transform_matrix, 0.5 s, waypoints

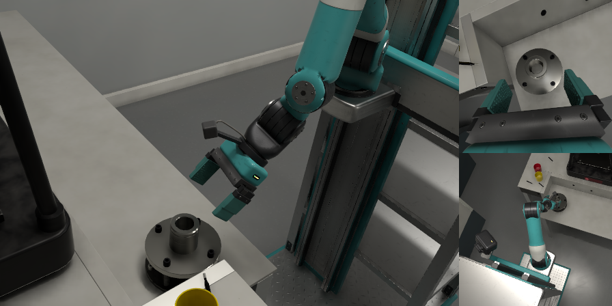R 708 -15 182, 67 -14 -73, -20 -98 0, 94. Camera 1125 462 767, -55 -58 -61, -78 62 11
matrix: 0.710 -0.203 0.674 0.708 -0.148 -0.979 -0.139 -0.015 0.688 -0.002 -0.726 0.182; gripper: 0.094

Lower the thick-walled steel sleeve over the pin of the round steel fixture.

matrix: 0.713 -0.205 0.670 0.696 -0.148 -0.979 -0.142 -0.013 0.685 0.002 -0.728 0.216
